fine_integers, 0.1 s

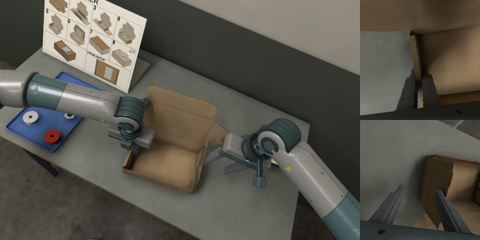R 538 -315 134, 2 25 -97, 6 96 26, 65. L 554 -38 33, 1 1 -100, -7 -100 -1, 9. Camera 266 -156 806, 51 -2 -86, 20 -97 14
53751,-31534,13406,989,31023,4031,6455,55417,-3848,3271,-31333,1113,-81,880

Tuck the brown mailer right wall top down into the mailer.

53878,-30491,13389,999,31108,3925,6467,55403,-3806,2602,-31313,1096,-23,144
